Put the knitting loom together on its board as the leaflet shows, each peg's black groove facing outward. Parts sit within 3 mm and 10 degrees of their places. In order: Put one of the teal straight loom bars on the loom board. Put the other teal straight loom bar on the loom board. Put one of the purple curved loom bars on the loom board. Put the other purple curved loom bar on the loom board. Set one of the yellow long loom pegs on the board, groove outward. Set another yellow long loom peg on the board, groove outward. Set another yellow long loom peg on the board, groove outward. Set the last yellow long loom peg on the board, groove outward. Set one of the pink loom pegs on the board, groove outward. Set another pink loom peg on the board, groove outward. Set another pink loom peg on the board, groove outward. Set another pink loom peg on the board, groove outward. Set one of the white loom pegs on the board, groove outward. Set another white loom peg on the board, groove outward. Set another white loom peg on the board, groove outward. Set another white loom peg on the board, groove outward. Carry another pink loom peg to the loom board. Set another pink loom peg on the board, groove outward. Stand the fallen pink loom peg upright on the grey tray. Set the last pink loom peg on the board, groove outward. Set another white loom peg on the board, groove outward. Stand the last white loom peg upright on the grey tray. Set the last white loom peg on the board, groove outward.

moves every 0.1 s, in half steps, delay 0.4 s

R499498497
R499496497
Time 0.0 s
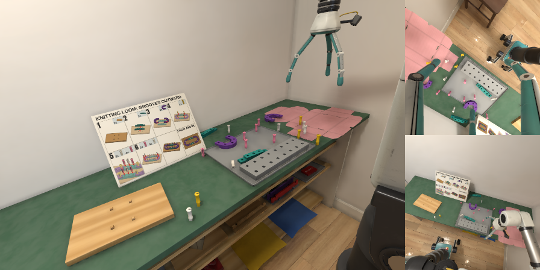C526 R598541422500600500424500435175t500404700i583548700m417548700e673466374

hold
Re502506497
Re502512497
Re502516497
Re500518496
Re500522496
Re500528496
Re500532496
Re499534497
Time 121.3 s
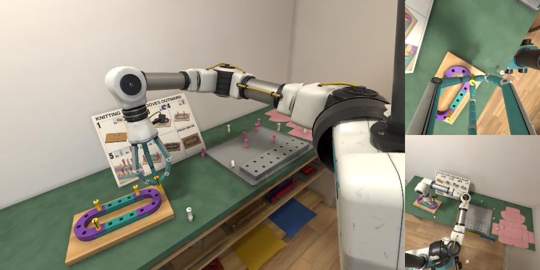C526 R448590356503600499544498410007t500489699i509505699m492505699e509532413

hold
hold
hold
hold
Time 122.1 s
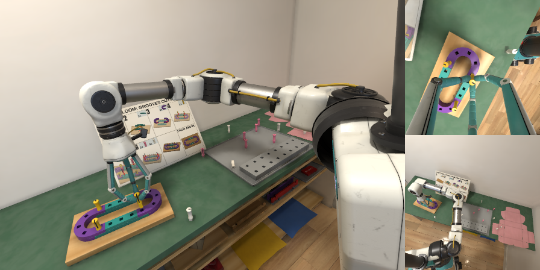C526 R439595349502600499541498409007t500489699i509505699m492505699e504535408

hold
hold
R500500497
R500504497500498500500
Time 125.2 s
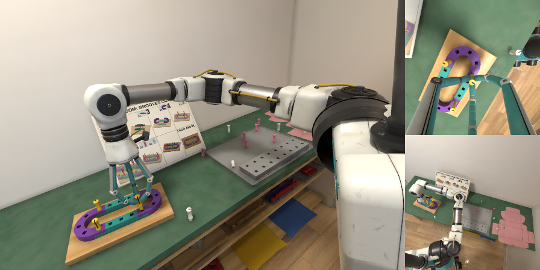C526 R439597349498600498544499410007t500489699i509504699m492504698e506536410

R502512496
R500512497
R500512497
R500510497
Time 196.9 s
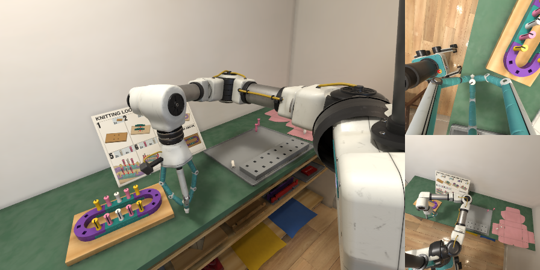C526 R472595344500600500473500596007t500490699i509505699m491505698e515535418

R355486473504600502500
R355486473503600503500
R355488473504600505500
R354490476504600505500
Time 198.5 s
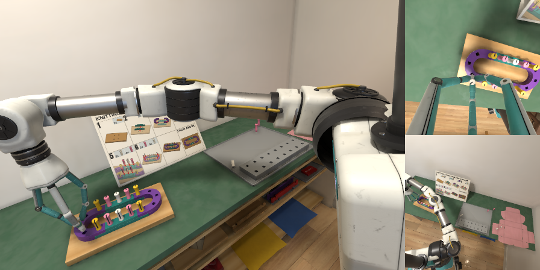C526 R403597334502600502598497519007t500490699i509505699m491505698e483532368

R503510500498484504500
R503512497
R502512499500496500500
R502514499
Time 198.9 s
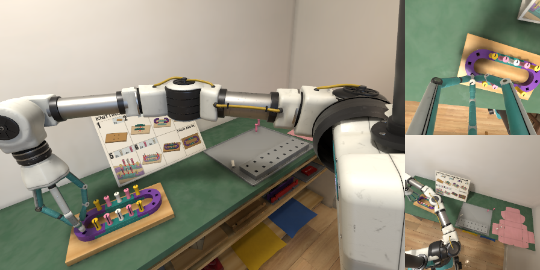C526 R403597334501600501598499522007t500490699i509505699m491505698e484533370

R502512499
R503512497
R502508496
hold
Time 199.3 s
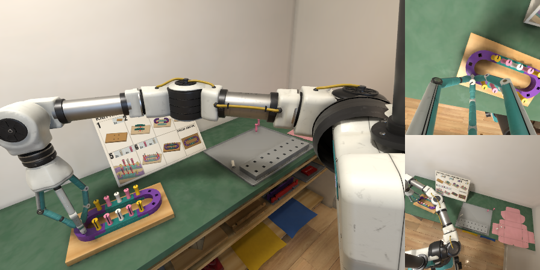C526 R403600334500600500596500528007t500490699i509505699m491505698e484534372

hold
hold
hold
Rt500507498i492493497m508496498
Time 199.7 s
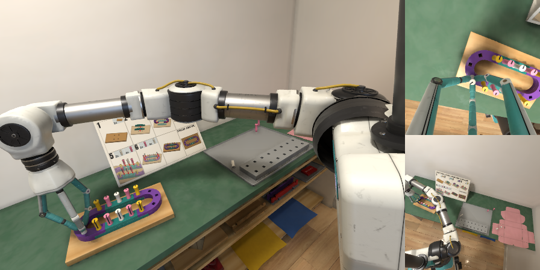C526 R403602334500600500596500528007t500490698i508505699m491505698e484535372

Rt500503499i497497499m503498499
Rt500499500i500501500m499500500
Rt500499500i501501500m499500500
Rt500498500i502501500m499501500
Rt500498500i502501500m498501500
R502498499t500497500i503501500m497502500
Ri503501500m497502500
Rt500497500i503501500m497501500
Rm498501500
Rt500498501i501501501
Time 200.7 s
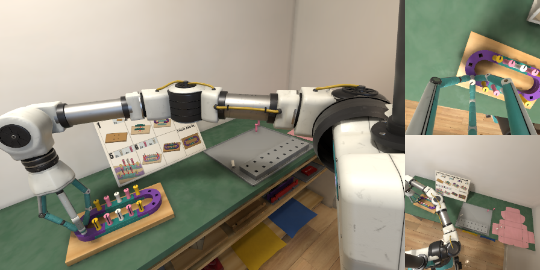C526 R403602334500600500596500528013t500487699i511507699m489506699e484535372

R502478499
R503454497
R519442507500498500500
R541446521t500499500i501501500m498501501
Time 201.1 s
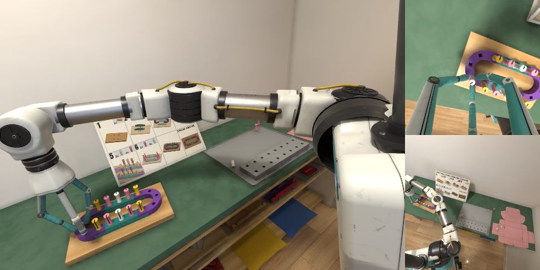C526 R403602334500600500596500528021t500483699i514508699m485508699e484535372

R574464548500496500500t500498500i503501500
R602480566500496500500
R624492579499494498500m499501500
R632496582499494498500
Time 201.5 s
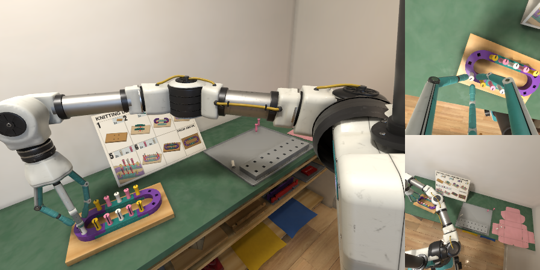C526 R404595335500600500596500529022t500482700i515508700m485508699e484532372

R635498583
R635500583500494497500
R633500581500494497500e603508607
R632500582500494497500e612504599
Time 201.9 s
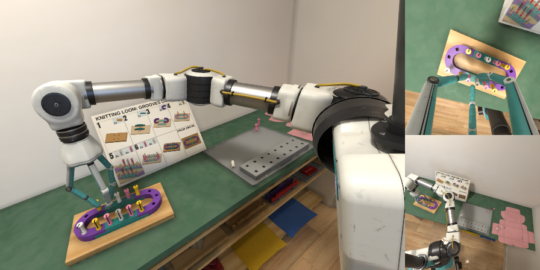C526 R421592346499600500595501531026t500480700i518509700m483510700e494530393

R632498582500494497500
R633498581499494496500
R633498581499494496500
R632498582500494497500
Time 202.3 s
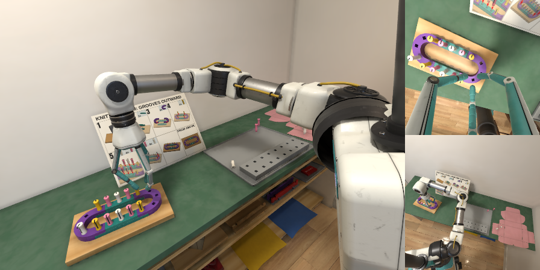C526 R447592363498600500594502535027t500480700i518509700m483510700e516531419

R632498582500494497500
R631498581500494497500
R631498581500494497500
R631498581500494497500e664514524
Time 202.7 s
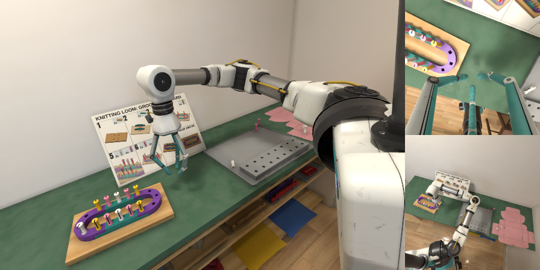C526 R470592377499600500592501538027t500480700i518510700m483510700e539533433

R631498581502494499500
R631498581502494499500
R631496581500494497500
R632496582500494497500
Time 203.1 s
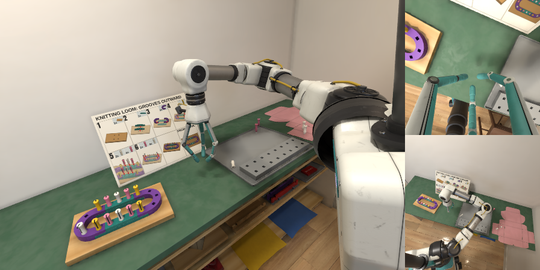C526 R493592392499600500591501542027t500480700i518509700m483510700e567536440

R631498581500494497500
R631498581502494499500
R631498581502494499500
R631496581
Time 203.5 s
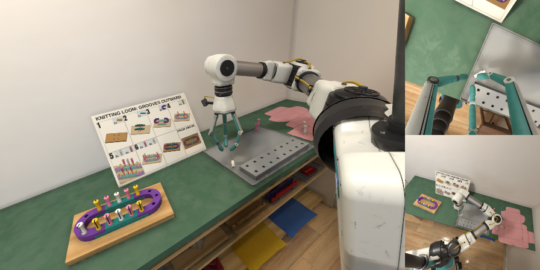C526 R516592407499600500589501545027t500480700i518510700m483510700e597540438

R632496582502496499500e627532422
R631498581500494497500e615526419
R631500581e605506414
R631500581500494497500e600470408
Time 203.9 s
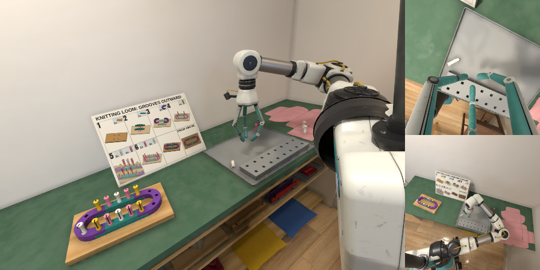C526 R539592421499600500588501548027t500480700i518510700m483510700e625544427

R632498582502494499500e589438404
R630494584503492500500e576426407
R630494584
R631494581503494500500e543458436
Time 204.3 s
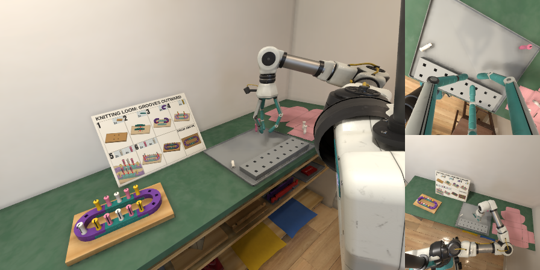C526 R562592436499600499586501550027t500480700i518510700m483510700e644546412

R631498581502494499500e528464450
R632498582502494499500
R632496582503494497500
R628498581502494499500
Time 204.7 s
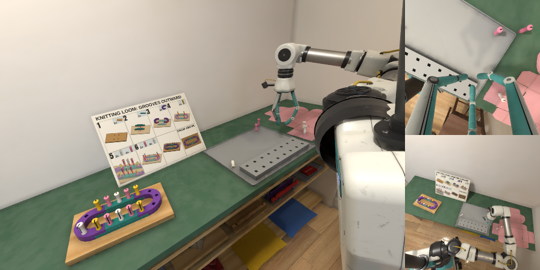C526 R585592451499600499584501554027t500480700i518510700m483510700e655536398

R611508566502494499500
R585522551e498510504
R551538530e500518506
R524548513
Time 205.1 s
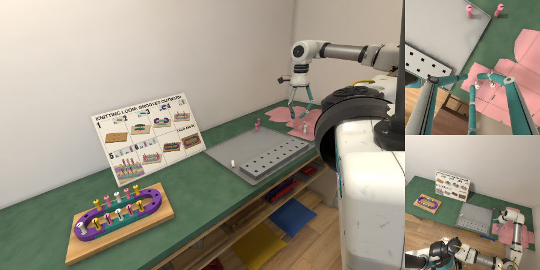C526 R608592465499600499582501557027t500480700i518510700m483510700e658531392

R507538502
R500520497
hold
hold
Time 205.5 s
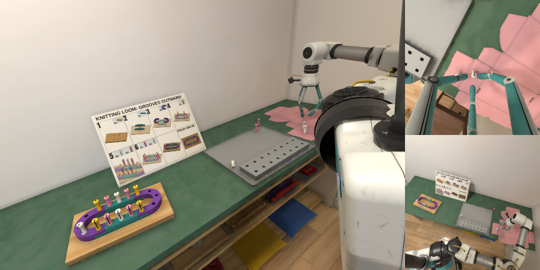C526 R619598473499600499581501558027t500480700i518510700m483510700e659533392

hold
R502512499
R502524499
R502534499
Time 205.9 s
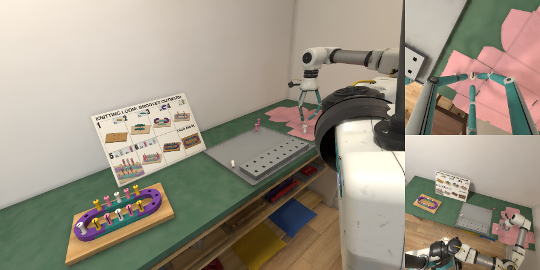C526 R619601473500600500581500558027t500480700i518510700m483510700e659534392

R500532497t500504500i496499500m503498500
R500522497t500506500i495497500m505497500
R500510497t500506500i495497500
R500502497t500506500i495497500m505497500
R500500497t500502499i498499499m502499499
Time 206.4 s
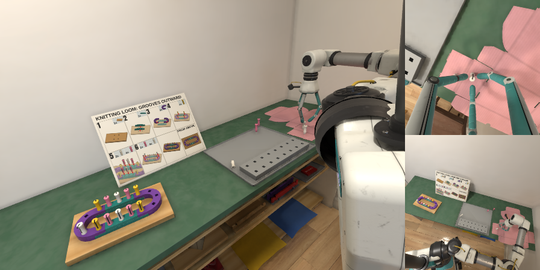C526 R619605473500600500581500558027t500481700i518509700m483510700e659535392

R500500497t500506498i493496497m507496497
R500500497t500509496i488493495m512493495
Rt500510497i487493496m513493496
Ri488493496m512493496
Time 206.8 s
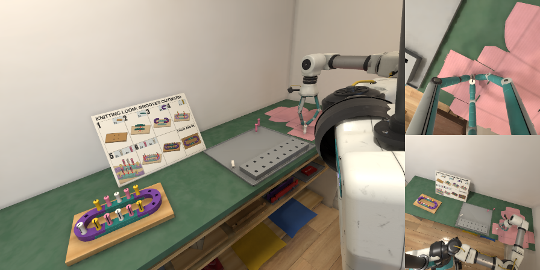C526 R619608473500600500581500558012t500489700i511506700m489506700e659535392

hold
hold
R500472497i488494495
R495446494e497496505
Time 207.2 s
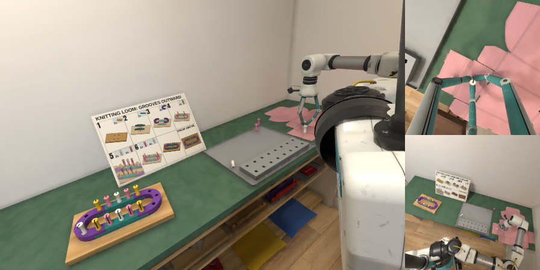C526 R619608473500600500581500558007t500491699i509505699m491505699e659535392

R468426480501498502500e495492507
R435428460e494492508
R400448440502496499500e490492513
R376468427e487496522
R362484420500494500500e482500531
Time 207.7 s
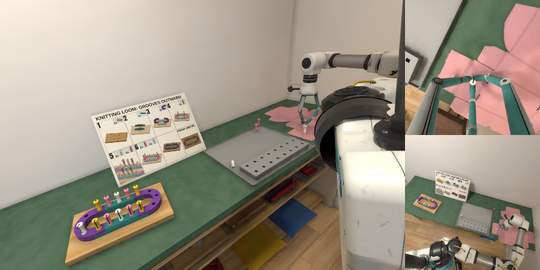C526 R619603473500600500581500558007t500491699i509505699m491505699e659534392

R361490418e474504540
R361490418498494501500e467508551
R361490418
R360490417498496501500
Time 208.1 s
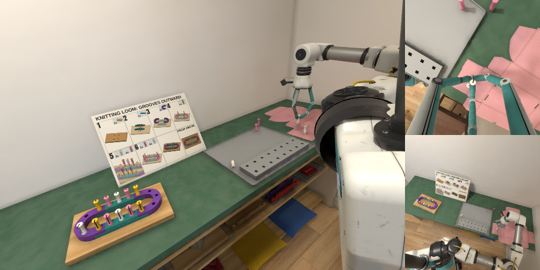C526 R601595463501600501580499560007t500491699i509505699m491505699e657533394

R360490417498496501500
R360490417498494501500e423522586
R361490418500494500500e404530594
R361490418e390534595
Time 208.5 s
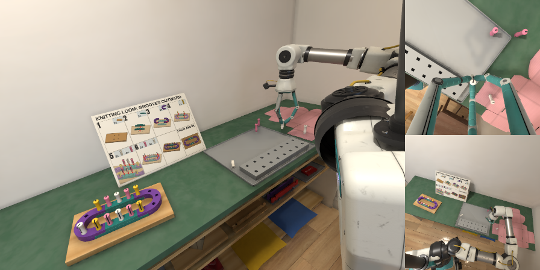C526 R577593450501600501578499562007t500491699i509505699m491505699e651533404

R360490417500496500500e374538596
R360490417498496501500
R360490417498494501500
R360490417i488493495m512495495
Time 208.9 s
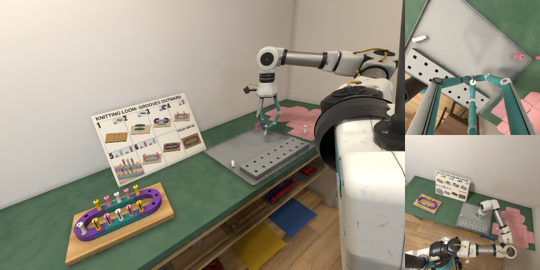C526 R555592437501600501577499564007t500491699i509505699m491505699e640536416

R360490417500496500500e322536553
R360492417500496500500e321524536
R361490416501494502500e331494519
R361490416501494502500e343466506
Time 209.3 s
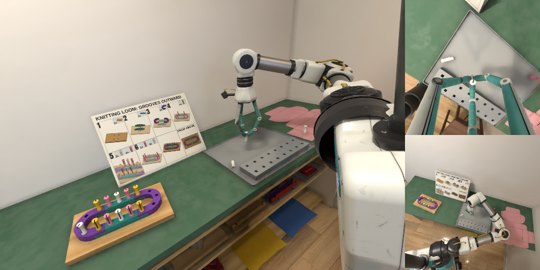C526 R531591424501600501575499566007t500491699i509505699m491505699e614544433

R362488417e354442494
R361488418501496502500e357438482
R361490418501496502500e362444472
R361490418501494502500e360460461
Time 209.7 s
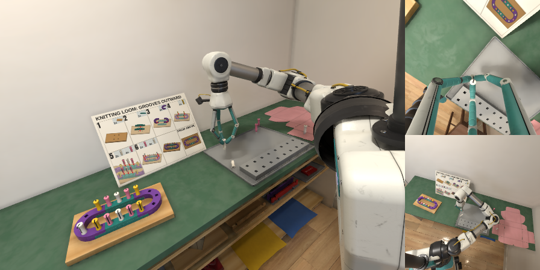C526 R503590408501600501573499569007t500491699i509505699m492505699e575547441

R362492417e362472451
R361490418500496503500
R362492417500496503500
R361490418500494503500
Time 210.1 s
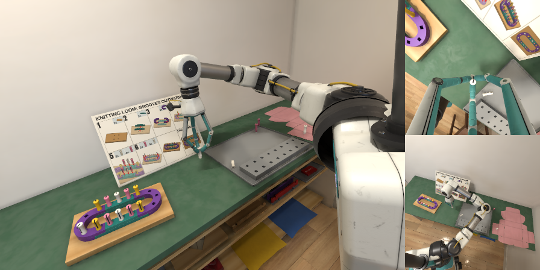C526 R478588394502600501571498571007t500491699i509505699m492505699e548536436

R362490417
R361490418501494502500
R362490417
R361490418501494502500
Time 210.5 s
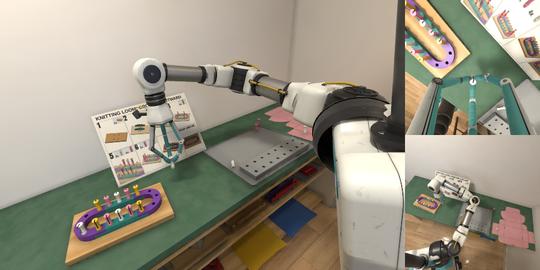C526 R454587381502600501569498573007t500491699i509505699m492505699e523533424

R362492420
R368492423500496503500
R374494425501496504500
R389510434501496504500
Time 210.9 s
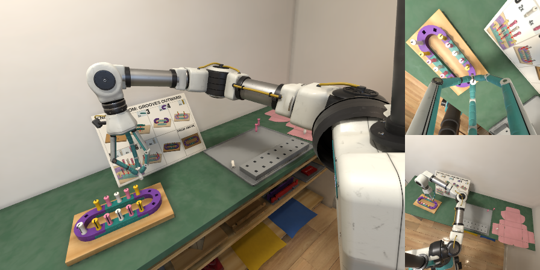C526 R429586367503600501567497575007t500491699i510505699m492505699e502530405

R406532444503496503500
R437552462
R465564480
R491552495
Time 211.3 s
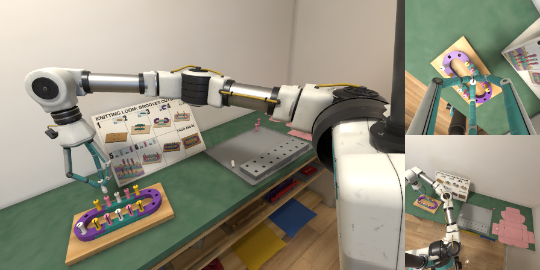C526 R409585355503600501565497576007t500491699i510505699m492505699e490529384

hold
R503508500
R504500499
hold
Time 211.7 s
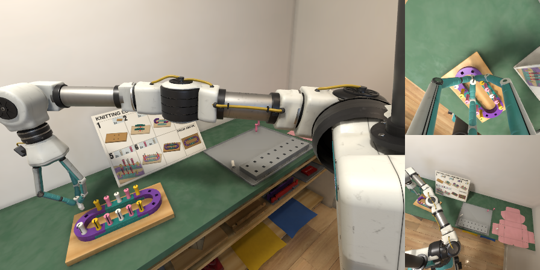C526 R396592347503600502564497577007t500491699i510505699m492505699e482532362

hold
hold
hold
hold
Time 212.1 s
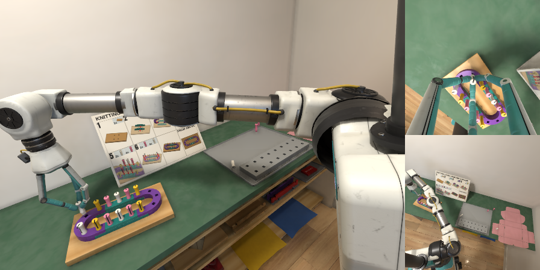C526 R395596348502600502564497577007t500491699i510505699m492505699e482534363

R505498496
hold
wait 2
R504500499
R506504498503504500500
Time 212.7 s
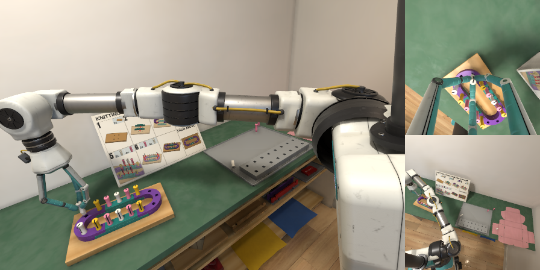C526 R395597348502600502564497577007t500491699i510505699m492505699e482534364

R506508498506506500500
R506512498507508499500
R505512496
R503512497
R503510497
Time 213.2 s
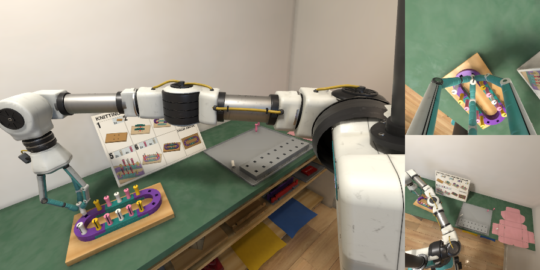C526 R396597348502600503565497576007t500491699i510505699m492505699e482534364

R503510497
R503510497
R503510497t501507498i487492495m511494496
hold
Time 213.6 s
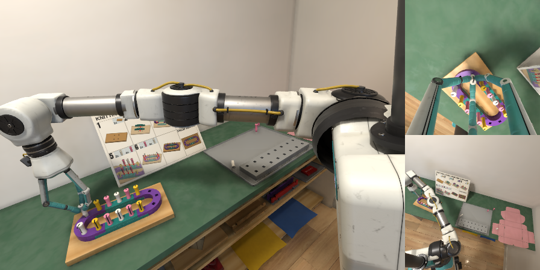C526 R396600348502600505567495574007t500491699i510505699m492505699e482535364

hold
hold
Rt500506498i491495496m507496497
Rt500502499i497498499m502499499
